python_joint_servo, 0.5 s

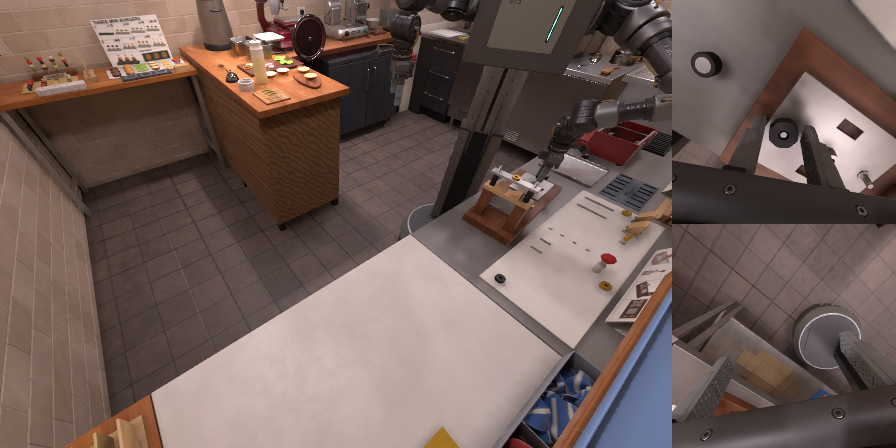R joints 120 51 -125 125 -71 9 -135, 431 -351 1186, 0 0 -100, -91 -42 0, 110. L joints 65 37 -118 127 -65 -41 83, 277 251 918, 0 0 -100, 100 -5 0, 37. Torso joints 939. Base. Camera 1477 -88 1580, -64 -30 -71, -44 90 0
right.servo_j([2.100, 0.888, -2.175, 2.179, -1.240, 0.165, -2.353])
right.gripper.move(0.110)
left.servo_j([1.138, 0.652, -2.059, 2.222, -1.137, -0.722, 1.447])
left.gripper.move(0.037)
torso.move(0.939)
base.move(0.000, 0.000, 0.000)

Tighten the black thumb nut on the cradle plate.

right.servo_j([2.101, 0.888, -2.175, 2.178, -1.241, 0.167, -2.354])
left.servo_j([1.122, 0.657, -2.026, 2.225, -1.171, -0.721, 2.631])
